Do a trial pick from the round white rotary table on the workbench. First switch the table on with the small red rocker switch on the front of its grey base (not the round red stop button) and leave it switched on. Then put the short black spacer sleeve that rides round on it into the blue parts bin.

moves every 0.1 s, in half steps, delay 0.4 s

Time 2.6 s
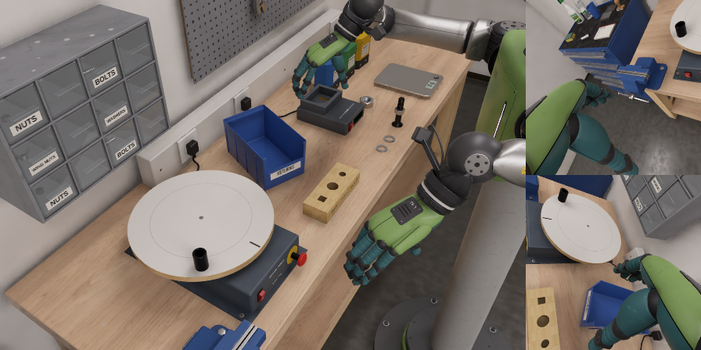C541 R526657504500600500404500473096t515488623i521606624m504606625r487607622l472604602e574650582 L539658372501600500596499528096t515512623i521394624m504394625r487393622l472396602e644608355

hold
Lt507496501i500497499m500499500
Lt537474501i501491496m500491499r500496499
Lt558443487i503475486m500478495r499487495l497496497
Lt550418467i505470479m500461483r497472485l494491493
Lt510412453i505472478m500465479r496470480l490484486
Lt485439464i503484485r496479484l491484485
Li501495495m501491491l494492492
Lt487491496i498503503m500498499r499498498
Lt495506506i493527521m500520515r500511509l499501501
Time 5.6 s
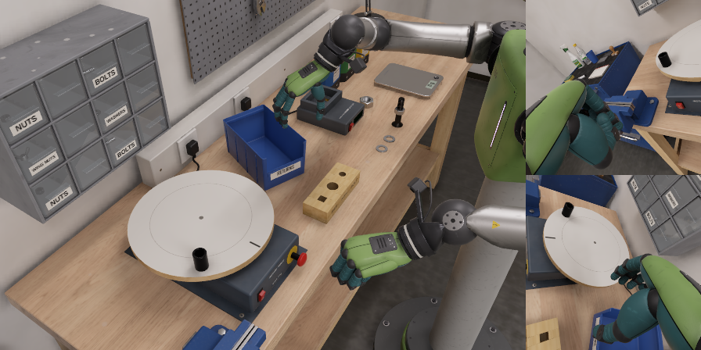C541 R509666481498600500404498473074t515504625i521592626m504593625r488591622l473593608e566652558 L523684382462592506592538508000t521456580i518454624m506457574r490460566l478461560e639632345

R472518459499500502500e498482466 L471550517499512523500
R472520461e501478467 L475550514499510521500
R474522461499500502500e501478467 L475548514499510521500
R473526457e501480461 L471552517499512523500
R471534453499500502500e503480452 L466560520500514527500
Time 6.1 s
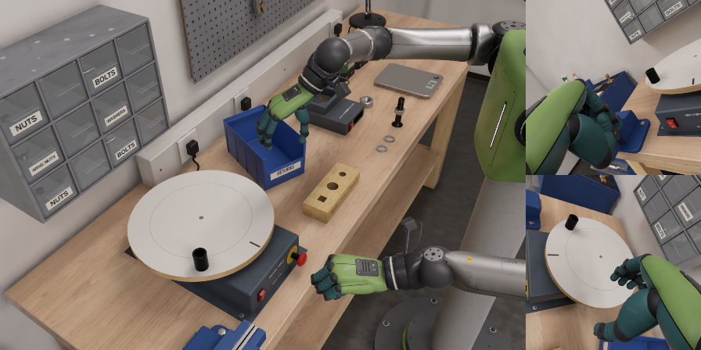C541 R500671467496600499404496473071t515504625i521590626m504590625r488591622l473593608e564650546 L514699388441580514580560497000t521456580i518454624m506457574r490460566l478461560e631649342

R466540452499500504500e506486445 L461566526501516531500
R467548454e507504441 L460570530501518533500
R472552459499500502500e506520447 L460566530502516528500
R481556470499500502500 L463560527501514522500
R488552482499500502500 L467550524500508516500e429538537
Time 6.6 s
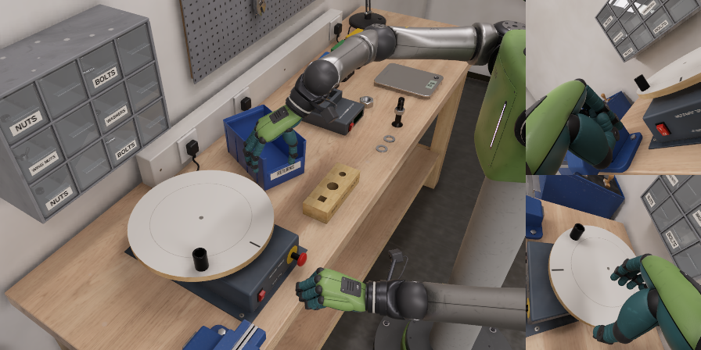C541 R492679456494600499404494473072t515503625i521590626m504590625r488591622l473593608e565644533 L505714393427565521564576489000t521456580i518454624m506457574r490460566l478461560e614657345

R494542491499500502500 L472540519e446528531
R499530496 L478524513
L493510506
hold
L500500500500500500500
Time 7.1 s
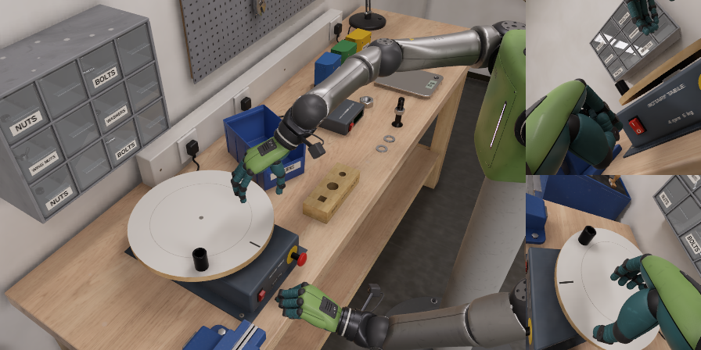C541 R486693447493600498404492473072t515503625i521590626m504590625r488591622l473593608e566651523 L495729401418547532544588483000t521456580i518454624m506457574r490460566l478461560e592667355

hold
L500500500
L499498502
L494496501e513514495
L490496500e519522494
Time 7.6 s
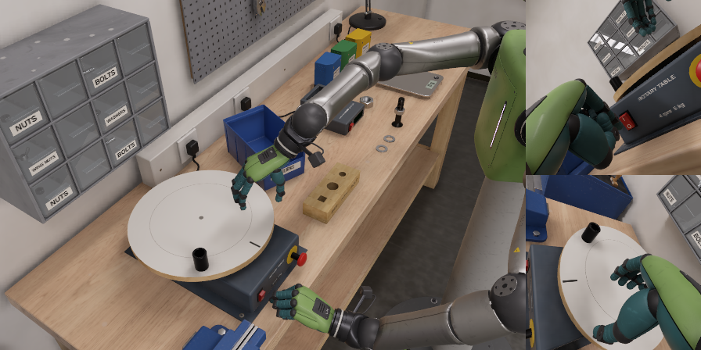C541 R486695447492600498404492473072t515503625i521590626m504590625r488591622l473593608e566652523 L493732402418547531544588483000t521456580i518454624m506457574r490460566l478461560e591668356

L491498498e514516497
L490494502e506508499
L491494504e500506502
L491496504e499504502
L491498504
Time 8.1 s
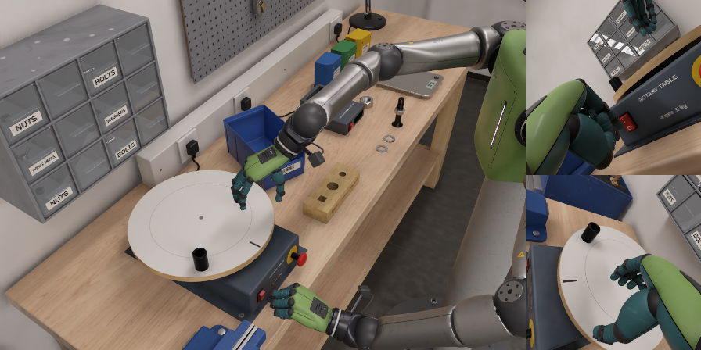C541 R486695447492600498404492473072t515503625i521590626m504590625r488591622l473593608e566652523 L491731402418547531544588483000t521456580i518454624m506457574r490460566l478461560e594672355

L491498506
L489496507
L487496507
L500500500i499497501
L502504500t500499500i498494502
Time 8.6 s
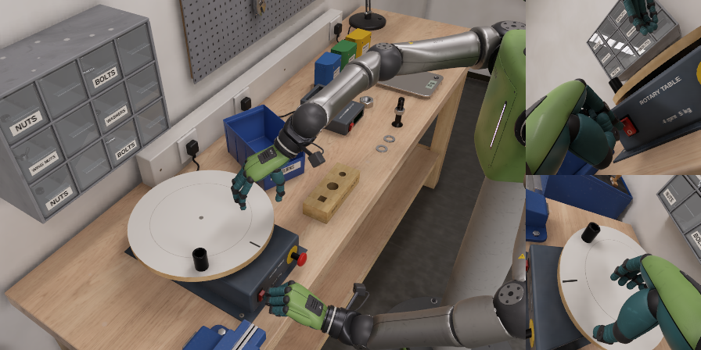C541 R486695447492600498404492473072t515503625i521590626m504590625r488591622l473593608e566652523 L489730403418547531544588483000t521456580i518455624m506457574r490460566l478461560e593673355

Li499496501
Li499495501
hold
hold
L523494486
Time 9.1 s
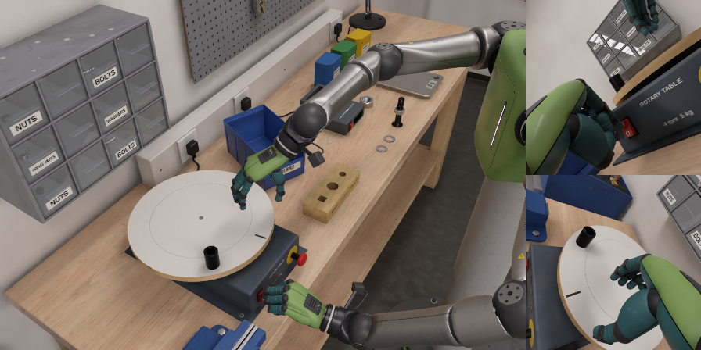C541 R486695447492600498404492473072t515503625i521590626m504590625r488591622l473593608e566652523 L488729404418547531544588483000t521456580i517454624m506457574r490460566l478461560e593673356

L548484470i499495502
L562464459i499497501e550448466
L563446461498500500500i500499500e552434467
L548446470e549444474
L532458480i500501500e537462483
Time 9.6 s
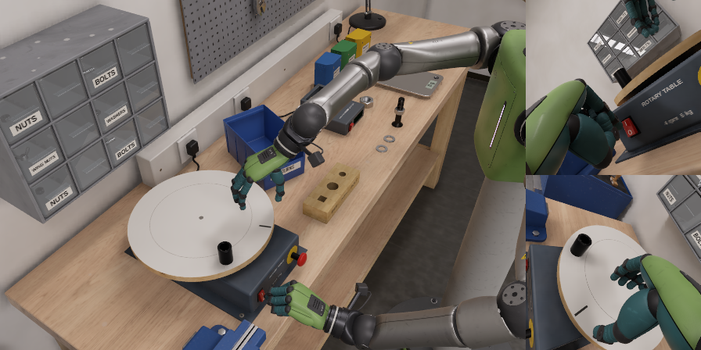C541 R486695447492600498404492473072t515503625i521590626m504590625r488591622l473593608e566652523 L494728400418548531545588483000t521456580i517453624m506457574r490460566l478461560e598670353

L522466487e528472489
L512478491e517482494
hold
hold
hold
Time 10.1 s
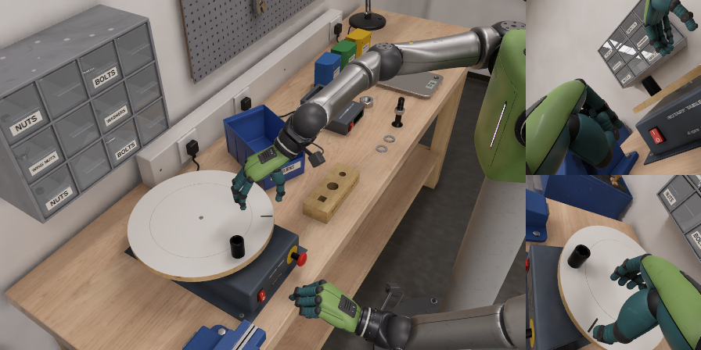C541 R486695447492600498404492473072t515503625i521590626m504590625r488591622l473593608e566652523 L505716393418548530545588483000t521456580i517451625m506457574r490460566l478461560e609657346

L500500502500498500500
hold
L500500500
hold
hold
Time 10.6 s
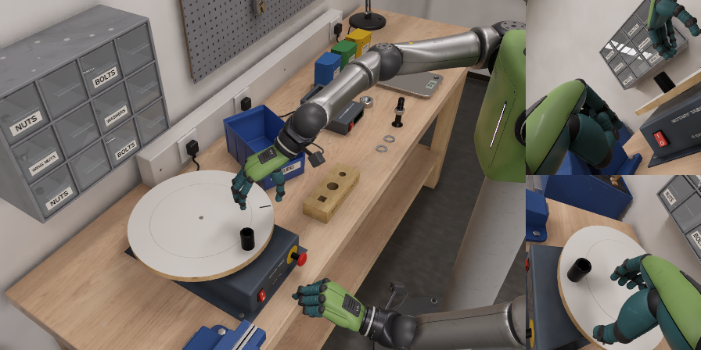C541 R486695447492600498404492473072t515503625i521590626m504590625r488591622l473593608e566652523 L506715392417548530545588483000t521456580i517452625m506457574r490460566l478461560e610656346

hold
hold
hold
hold
hold
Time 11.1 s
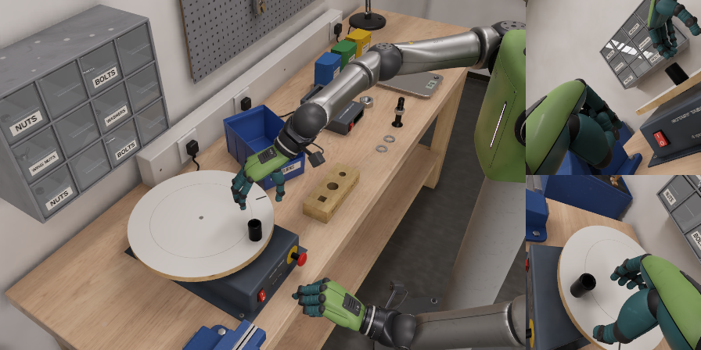C541 R486695447492600498404492473072t515503625i521590626m504590625r488591622l473593608e566652523 L506715392417548530545588483000t521456580i517452625m506457574r490460566l478461560e610656346

hold
R501532506t500501500m500498500r500499500l500496501
R501562514t500507500i500494500m500493500r500493500l500489501
R501560522t500511500i500490500m500488500r500488500l500485501
R502538528t500511500i500490500m500488500r500488500l500487500
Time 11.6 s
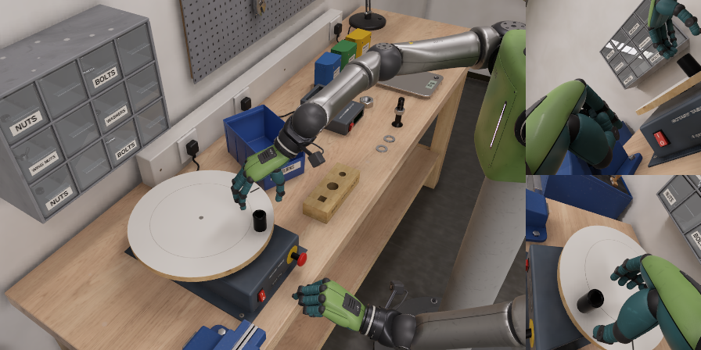C541 R486695447492600498404492473072t515503625i521590626m504590625r488591622l473593608e566652523 L506715392417548530545588483000t521456580i517452625m506457574r490460566l478461560e610656346

R501518529t500510500i500490500m500488500r500488500l500488500
R501506529t500510500i500488500m500488500r500488500l500488500
R499500529t500509500i500487500m500488500r500488500l500490500
R497498530t500510500i500487500r500489500l500495500
R494500528t500511500i500493500m500494500r500495500l500497500e498492525
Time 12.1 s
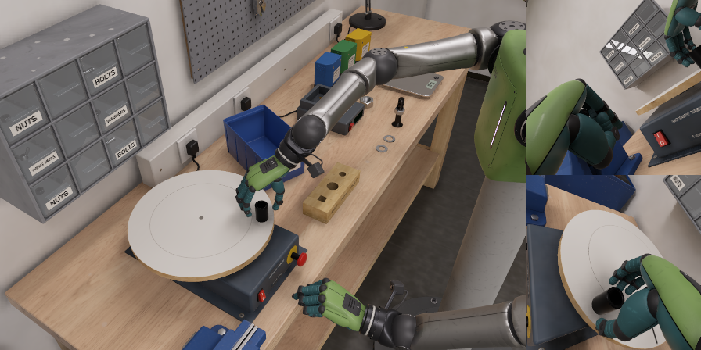C541 R486707453492600498404491473047t515515625i521579626m504576625r488577622l473574609e565658530 L506715392417548530545588483000t521456580i517452625m506457574r490460566l478461560e610656346

R494500528t500502499i500497499m500499499r500494500l500497500
R494500528t501507498i500495498m500498499
R492498527t502512496i500492497m500496498
R490484527t502515496
R490466527t502515496i499490497m500495498l500499500
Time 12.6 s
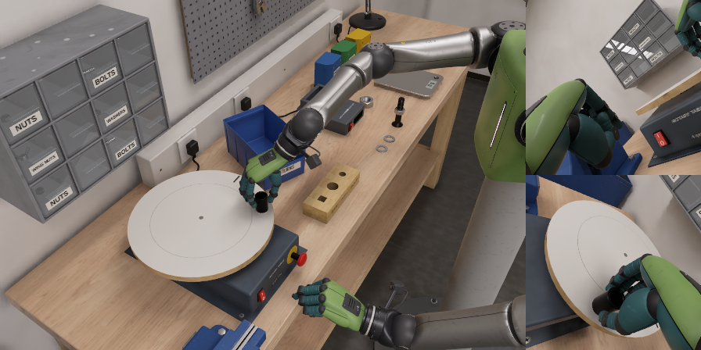C541 R485707461492600498404491473027t514524625i521567626m504565626r488563622l472564609e564658538 L506715392417548530545588483000t521456580i517452625m506457574r490460566l478461560e610656346

R493442530r500498500l500498500
R495428532t501514497
R499450521
hold
hold
